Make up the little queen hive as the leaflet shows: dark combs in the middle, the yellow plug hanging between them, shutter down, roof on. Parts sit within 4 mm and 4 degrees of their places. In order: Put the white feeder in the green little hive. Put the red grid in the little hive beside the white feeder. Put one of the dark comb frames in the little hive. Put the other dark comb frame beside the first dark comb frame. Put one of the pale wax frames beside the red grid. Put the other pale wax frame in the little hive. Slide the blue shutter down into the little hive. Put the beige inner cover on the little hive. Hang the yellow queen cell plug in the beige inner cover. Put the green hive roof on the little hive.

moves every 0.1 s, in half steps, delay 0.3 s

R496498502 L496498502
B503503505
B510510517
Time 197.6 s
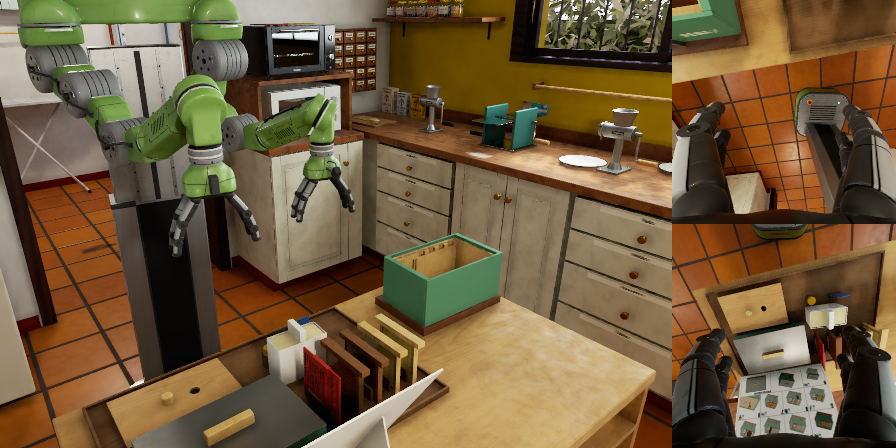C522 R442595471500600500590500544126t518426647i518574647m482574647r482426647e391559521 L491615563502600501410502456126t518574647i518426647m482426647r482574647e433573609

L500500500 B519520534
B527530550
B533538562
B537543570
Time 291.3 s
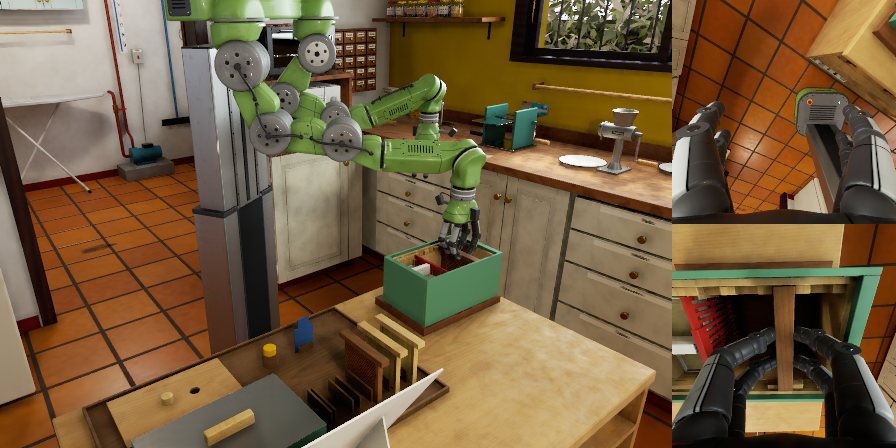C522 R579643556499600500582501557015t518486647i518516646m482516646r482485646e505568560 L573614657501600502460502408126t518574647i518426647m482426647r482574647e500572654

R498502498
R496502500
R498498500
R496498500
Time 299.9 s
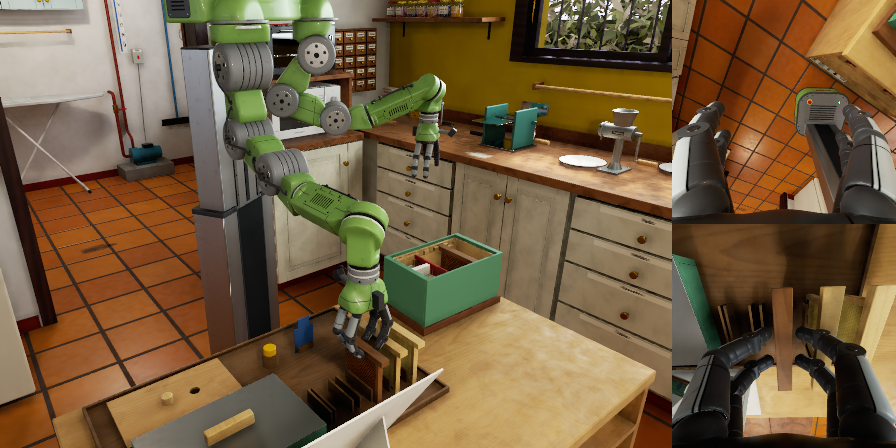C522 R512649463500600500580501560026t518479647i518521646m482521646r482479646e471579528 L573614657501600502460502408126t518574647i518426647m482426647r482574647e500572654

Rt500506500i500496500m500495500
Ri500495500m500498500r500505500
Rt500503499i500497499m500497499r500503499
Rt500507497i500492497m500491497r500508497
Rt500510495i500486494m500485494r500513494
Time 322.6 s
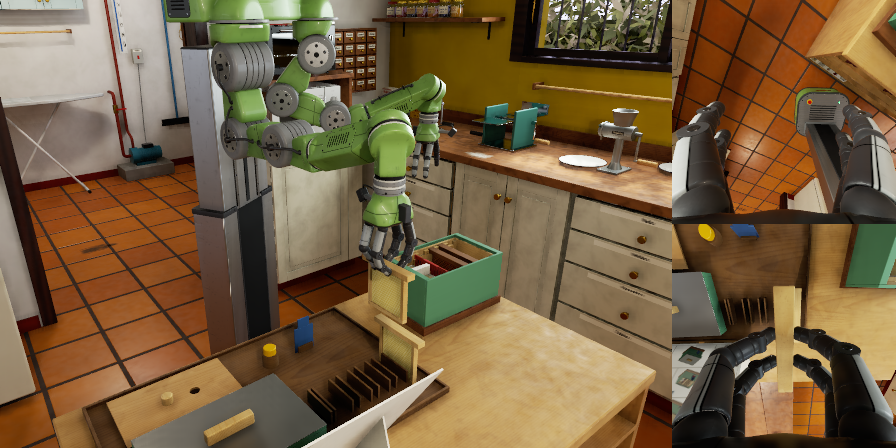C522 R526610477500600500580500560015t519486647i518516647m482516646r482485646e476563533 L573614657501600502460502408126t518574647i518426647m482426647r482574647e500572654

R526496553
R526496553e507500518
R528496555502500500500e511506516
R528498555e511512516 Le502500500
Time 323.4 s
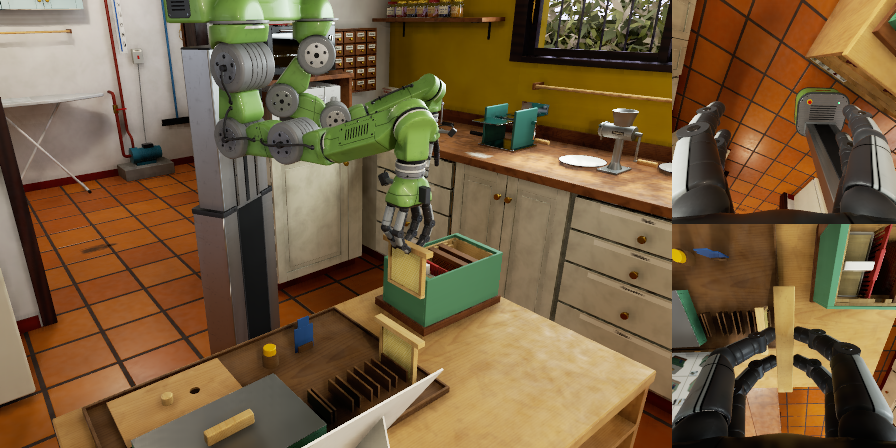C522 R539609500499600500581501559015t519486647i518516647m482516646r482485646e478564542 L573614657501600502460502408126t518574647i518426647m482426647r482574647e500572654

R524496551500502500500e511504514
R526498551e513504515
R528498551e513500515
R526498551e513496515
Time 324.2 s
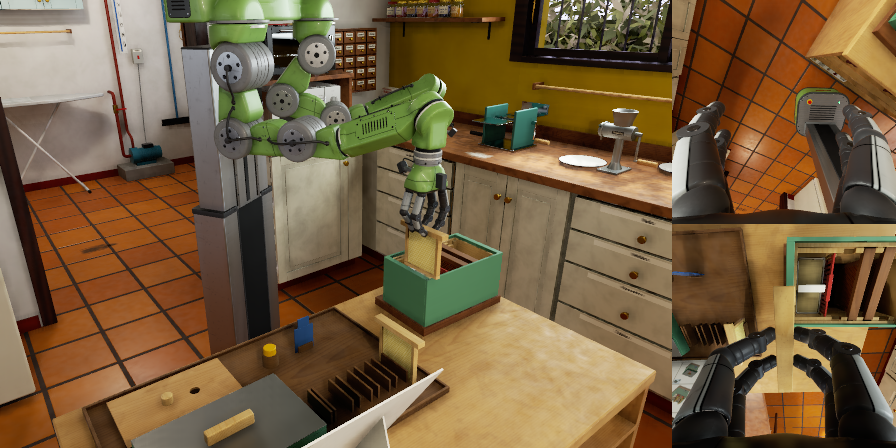C522 R550609519499600499581501558015t519486647i518516647m482516646r482485646e483564549 L573614657501600502460502408126t518574647i518426647m482426647r482574647e500572654

R526494551
R526494553
R526494553500502500500
R524496551
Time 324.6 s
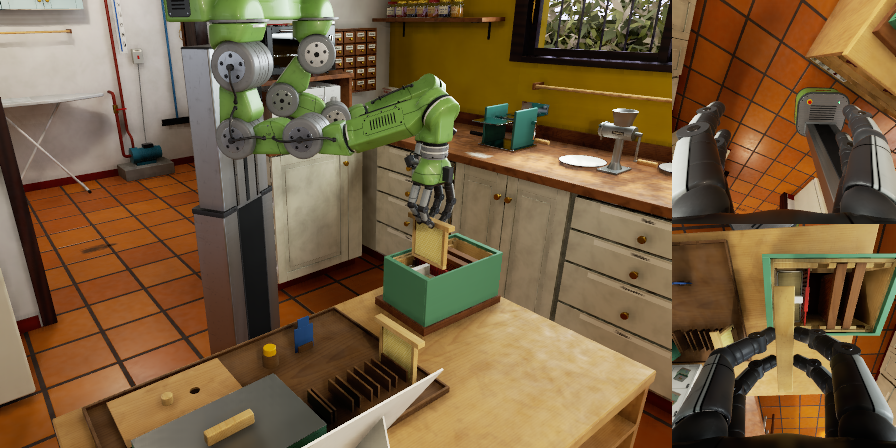C522 R555608530500600500581500558015t519486647i518516647m482516646r482485646e485563552 L573614657501600502460502408126t518574647i518426647m482426647r482574647e500572654

R522498549
R520504543
R515516537
R509532522
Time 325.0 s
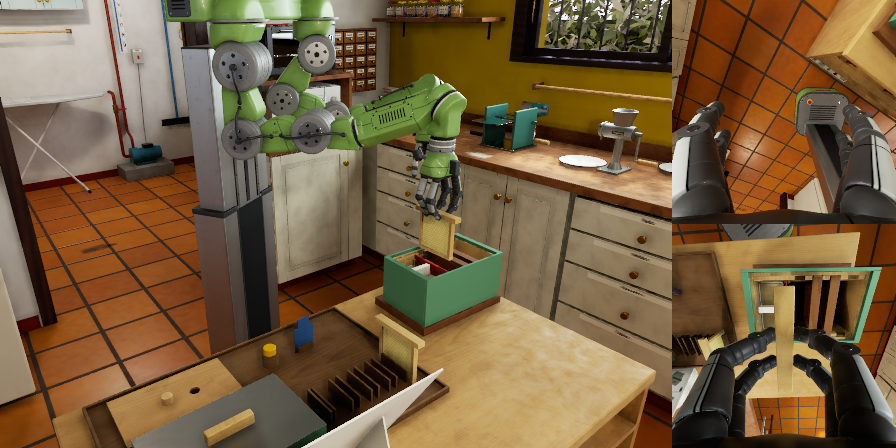C522 R561608540499600500582501557015t519486647i518516647m482516646r482485646e489561555 L573614657501600502460502408126t518574647i518426647m482426647r482574647e500572654

R504544510
R500554504
R498558502
R498558500
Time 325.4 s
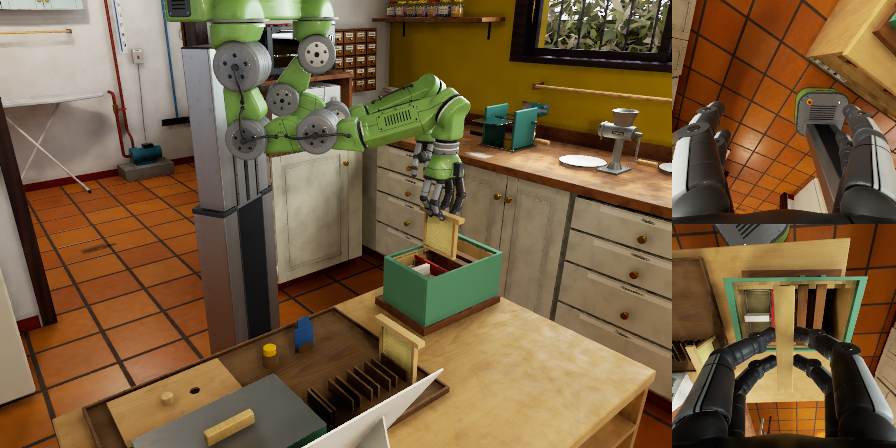C522 R564614545499600500582501557015t519486647i518516647m482516646r482485646e491563557 L573614657501600502460502408126t518574647i518426647m482426647r482574647e500572654

R498558500
R498560500
R496558498
R496550498
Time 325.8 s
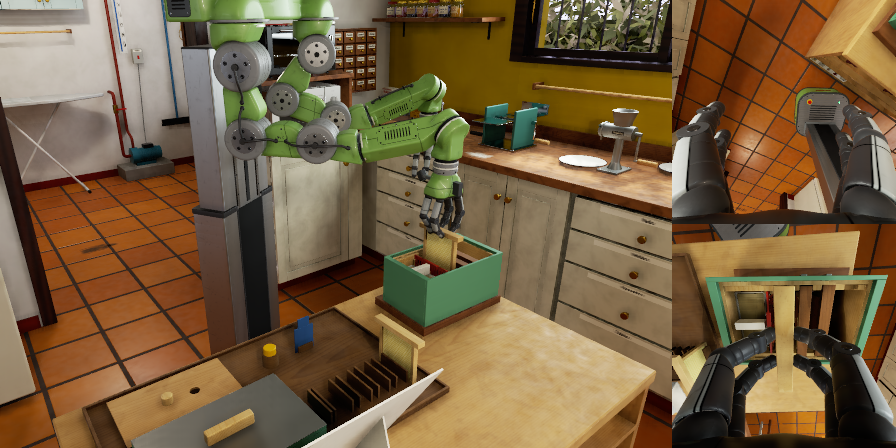C522 R564626546499600500582501557015t519486647i518516647m482516646r482485646e491569557 L573614657501600502460502408126t518574647i518426647m482426647r482574647e500572654

R496540500
R496530502
R496520502
hold
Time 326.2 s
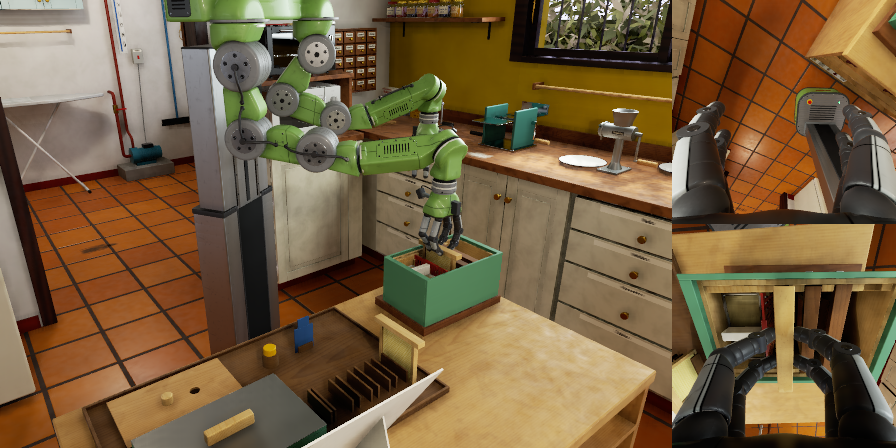C522 R564637546499600500582501557015t519486647i518516647m482516646r482485646e490574557 L573614657501600502460502408126t518574647i518426647m482426647r482574647e500572654

R498502500
hold
hold
R496498500
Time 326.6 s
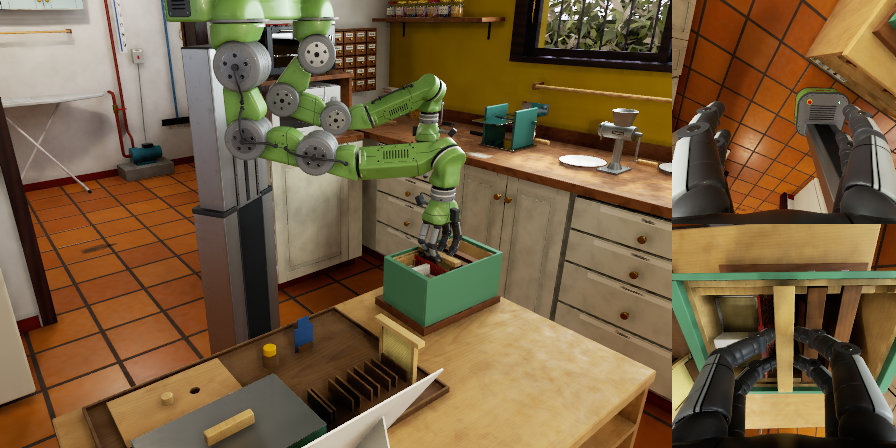C522 R564640546499600500582501557015t519486647i518516647m482516646r482485646e490575557 L573614657501600502460502408126t518574647i518426647m482426647r482574647e500572654

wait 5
R498498498
hold
hold
hold
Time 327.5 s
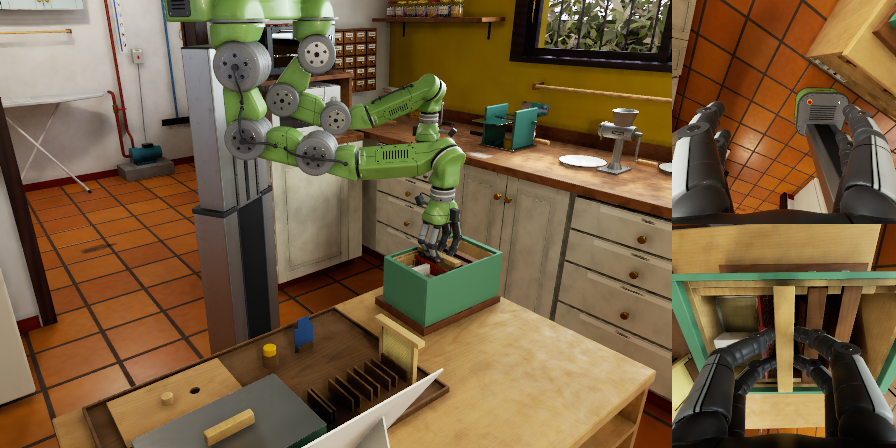C522 R564640546499600500582501557015t519486647i518516647m482516646r482485646e490575557 L573614657501600502460502408126t518574647i518426647m482426647r482574647e500572654

hold
hold
R496500498
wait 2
R498500498
hold
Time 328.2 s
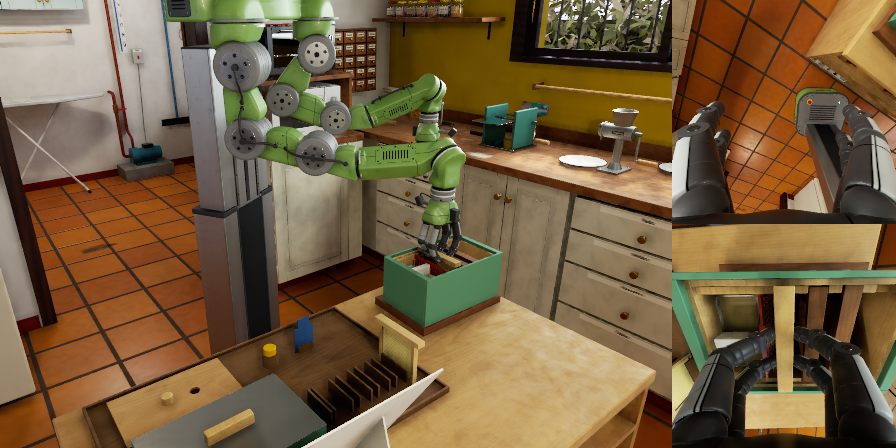C522 R564640545499600500582501557015t519486647i518516647m482516646r482485646e490575557 L573614657501600502460502408126t518574647i518426647m482426647r482574647e500572654

R498502500
R498502500
R498502500
hold
R496502498
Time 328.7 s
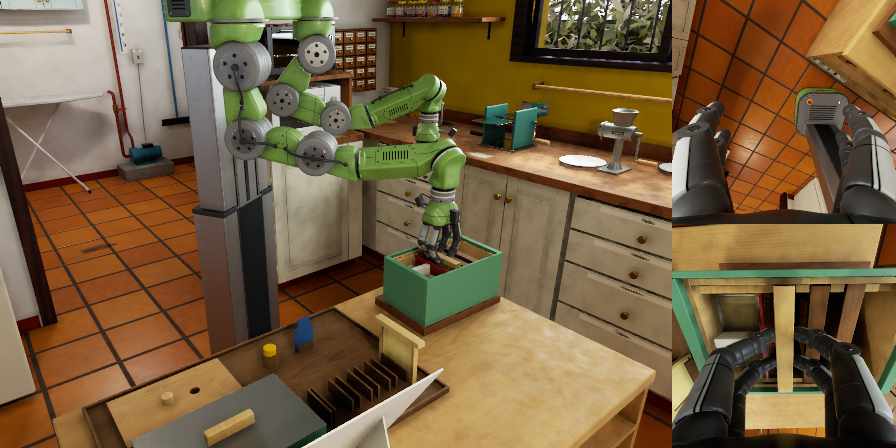C522 R564640545499600500582501557015t519486647i518516647m482516646r482485646e490576557 L573614657501600502460502408126t518574647i518426647m482426647r482574647e500572654

hold
R496502500t500509497i500485494
R498500500
R498502500
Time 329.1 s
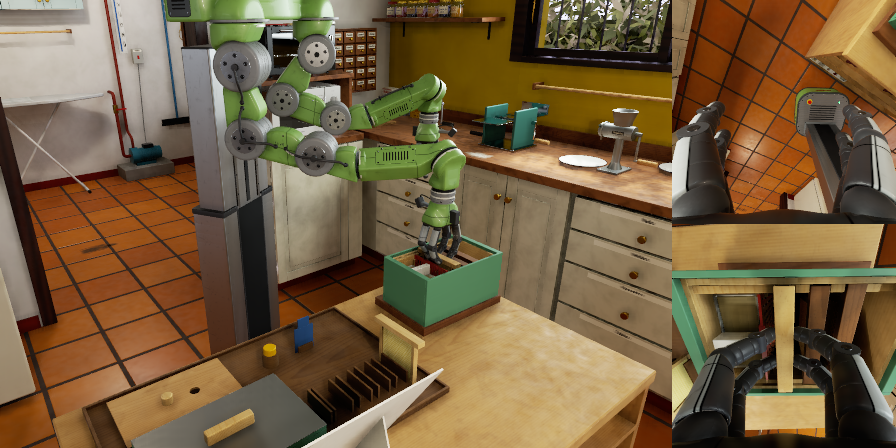C522 R564641545499600500582501557015t519486647i518516647m482516646r482485646e489576557 L573614657501600502460502408126t518574647i518426647m482426647r482574647e500572654

hold
R496502498
hold
hold
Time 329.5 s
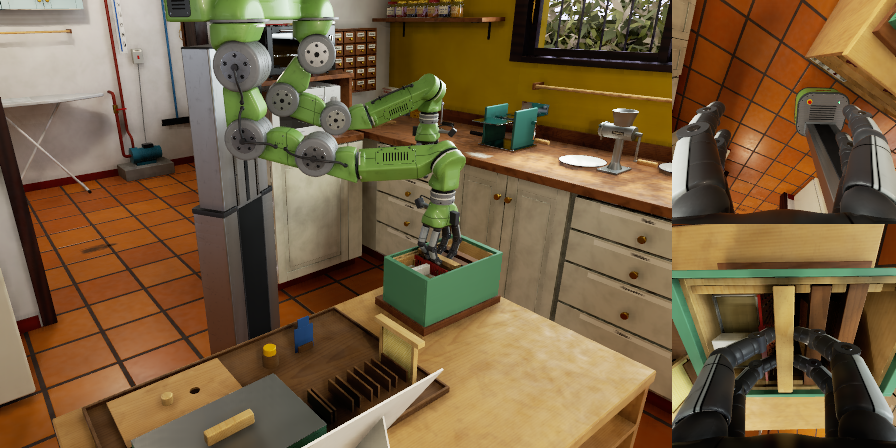C522 R564641545499600500582500557015t519486647i518516646m482516646r482485646e490576557 L573614657501600502460502408126t518574647i518426647m482426647r482574647e500572654

R498498500
hold
hold
hold
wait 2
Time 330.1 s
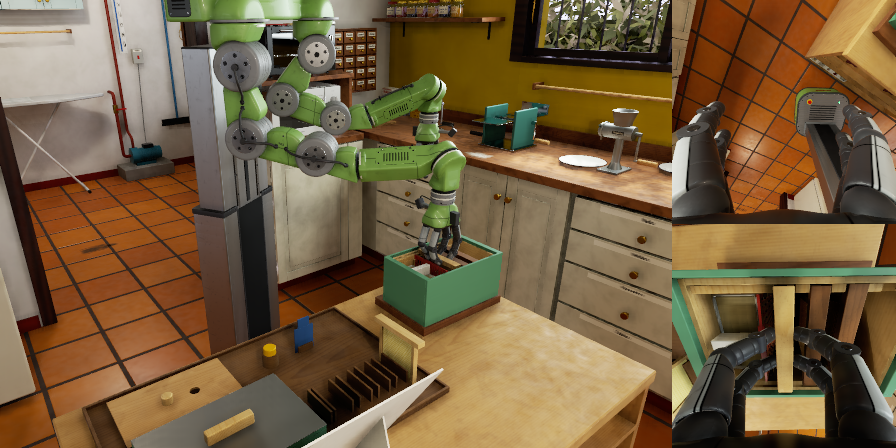C522 R564641545499600500582501557015t519486647i518516646m482516646r482485646e490576557 L573614657501600502460502408126t518574647i518426647m482426647r482574647e500572654

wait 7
R496498502
hold
R496498500
hold
hold
hold
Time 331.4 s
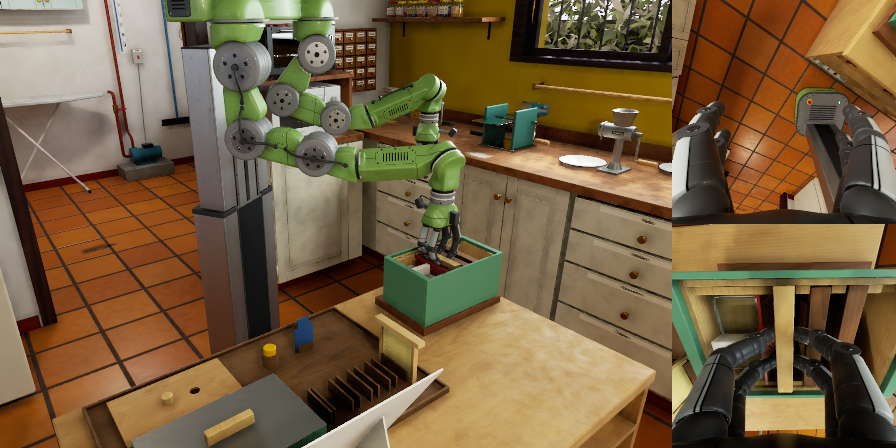C522 R564641545499600500582501557015t519486647i518516646m482516646r482485646e490576557 L573614657501600502460502408126t518574647i518426647m482426647r482574647e500572654

hold
Rt500505498i500492497m500494498r500506498
R496496500t500501500i500499500m500499500r500501500
R496494500t500499500i500501500m500501500r500499500
Rt500498500i500501500m500501500r500498500
R498496502t500497500i500501500m500502500r500498500
R500496502i500502500r500498500
Rt500497500
Ri500501500
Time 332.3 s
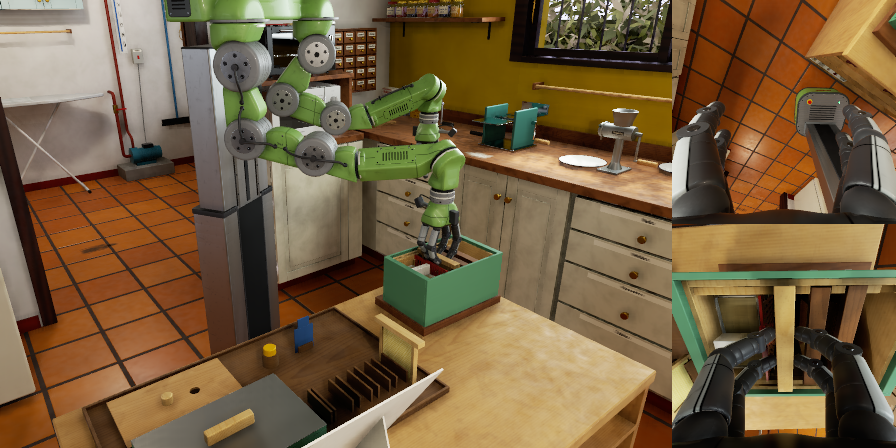C522 R564641545499600500582501557019t519484647i518519647m482518646r482483646e489576557 L573614657501600502460502408126t518574647i518426647m482426647r482574647e500572654

Ri500499500m500499500
hold
R496498500t500498500i500501500m500501500r500498500
R496490500
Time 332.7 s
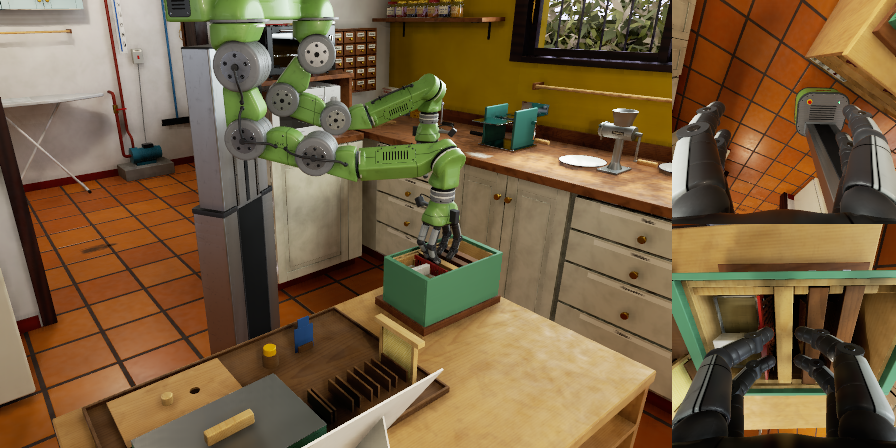C522 R564640546499600500582501557023t519481647i518519647m482519646r482481646e490576557 L573614657501600502460502408126t518574647i518426647m482426647r482574647e500572654

R498478500t500498500
R498466498
R496460496
R491464484
R485472469m500501500
R478486453
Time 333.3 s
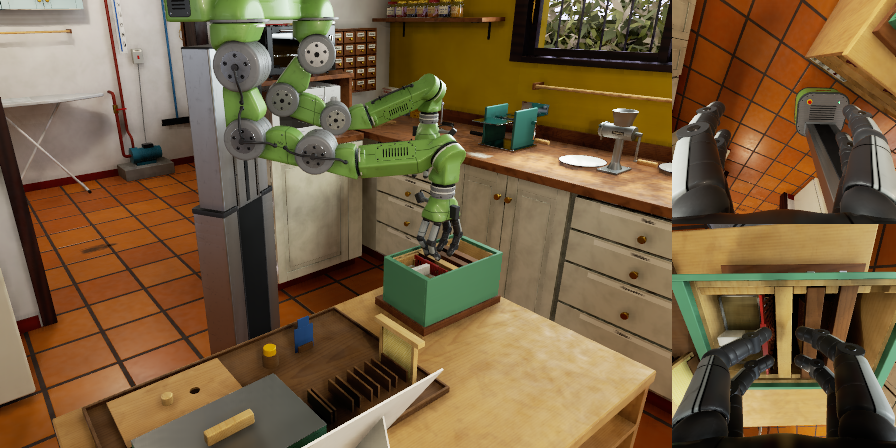C522 R564636546500600500582500557026t519479647i518521647m482520646r482479646e489573557 L573614657501600502460502408126t518574647i518426647m482426647r482574647e500572654

R472496441
R468502437
R468502435500498500500
R468502437
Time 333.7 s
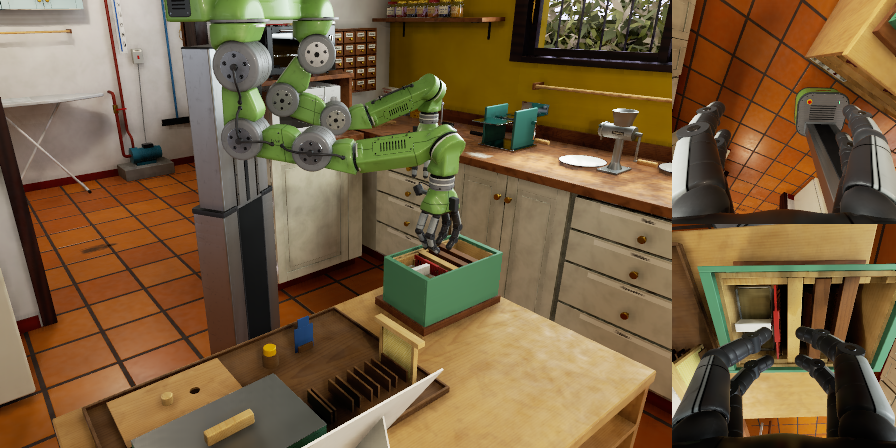C522 R561631539500600500582500557026t519479647i518521647m482521647r482479646e487573554 L573614657501600502460502408126t518574647i518426647m482426647r482574647e500572654

R468502437
R468504437
R468506437
R470506437
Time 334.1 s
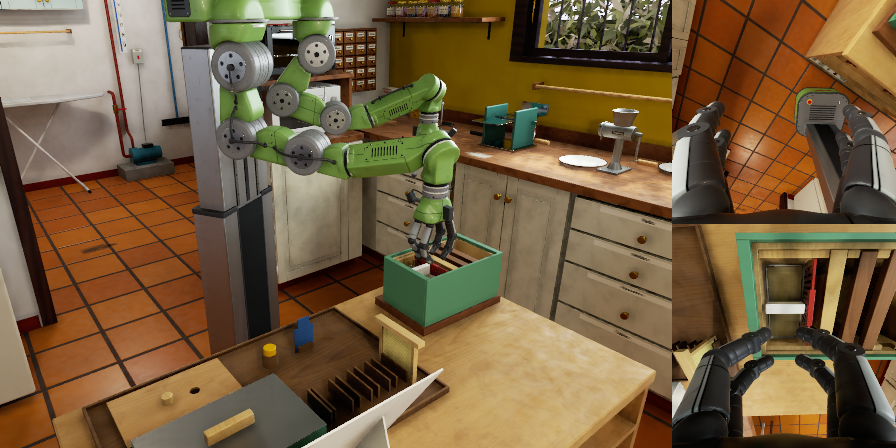C522 R555632526500600500581500558026t519479647i518521647m482521647r482479646e483574550 L573614657501600502460502408126t518574647i518426647m482426647r482574647e500572654

R472504437
R472504437498498500500
R470502439
R470502439
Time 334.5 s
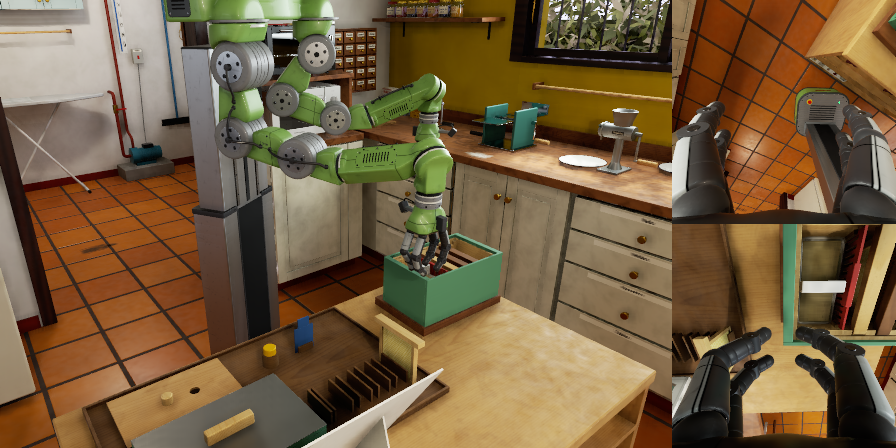C522 R549633513500600500581500558026t519479647i518521647m482521647r482479646e481575546 L573614657501600502460502408126t518574647i518426647m482426647r482574647e500572654

R470500439500500500500
R470502439
R470502439
R470504439
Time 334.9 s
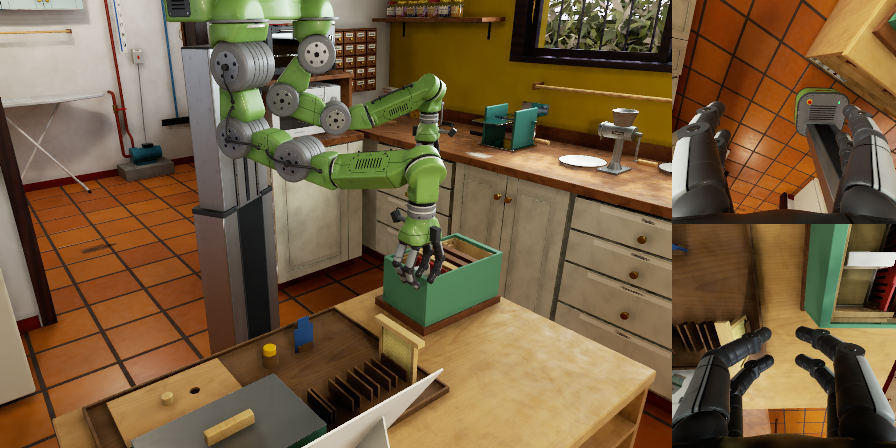C522 R543634500500600500581500559026t519479647i518521647m482521647r482479646e480575541 L573614657501600502460502408126t518574647i518426647m482426647r482574647e500572654

R470510441498498500500
R468520445
R468528451
R473532465
